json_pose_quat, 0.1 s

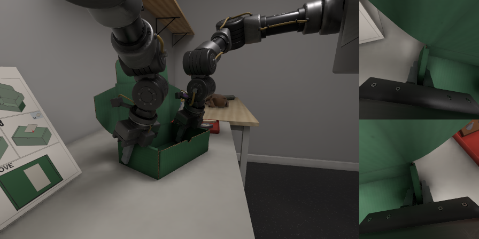R 556 -70 825, 42 -14 -90, -15 -99 8, 15. L 594 163 827, 43 -5 -90, -15 -99 -2, 9. Base. Camera 225 539 1052, 47 -85 -22, -87 -49 1
{"right": {"position": [0.556, -0.070, 0.825], "rotation": [0.055, 0.972, -0.066, 0.218], "gripper": 0.015}, "left": {"position": [0.594, 0.163, 0.827], "rotation": [0.006, 0.972, -0.077, 0.223], "gripper": 0.009}, "base": [0.000, 0.000, 0.000]}

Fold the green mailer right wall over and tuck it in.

{"right": {"position": [0.560, -0.066, 0.822], "rotation": [0.036, 0.964, -0.065, 0.256], "gripper": 0.042}, "left": {"position": [0.597, 0.163, 0.823], "rotation": [-0.011, 0.961, -0.080, 0.265], "gripper": 0.042}}
